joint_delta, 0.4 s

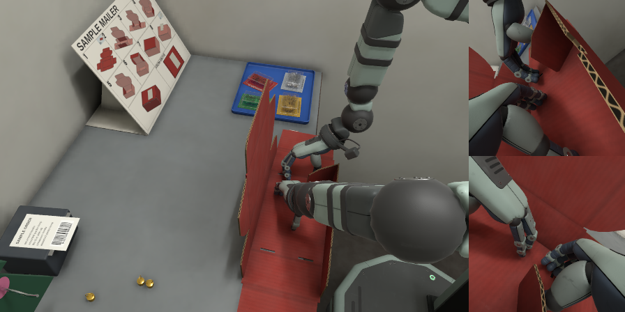R joints 106 -9 3 111 -12 45 12, 460 -80 785, 1 34 -94, 100 -3 0, 44, tips 13 11 105, 17 67 106, 3 68 105, -10 68 102. L joints 91 17 41 92 3 7 -92, 475 12 773, 11 2 -99, -31 95 -2, 81, tips 13 7 103, 18 -89 104, 3 -90 106, -10 -90 102. Torso joints 756. Base. Camera 508 538 1504, 13 -67 -73, -98 -21 2

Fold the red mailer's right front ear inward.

R498507486502478501484503t500498500i500500500m500501500r500501500 L493495497491505497502500t501499500i500500500m501502500r500500500 B500500500
